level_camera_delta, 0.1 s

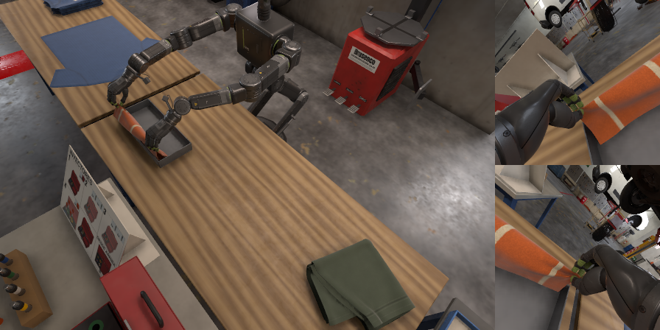R -567 976 1044, -24 96 -14, -69 -27 -67, 5, tips 16 39 123, 21 59 125, 4 58 125, -12 54 122, -28 56 109. L -350 977 798, -21 96 -18, 75 28 61, 1, tips 16 -43 122, 21 -59 125, 4 -58 124, -12 -53 122, -28 -56 109. Base. Camera 1095, 5 81 59, 100 -6 0

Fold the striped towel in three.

R505507505500500501495t501510496i500492497m500498499r500500500l500500500 L504506504499500500499t500492497i499508498m500501499r500500500l500500500 B500500500
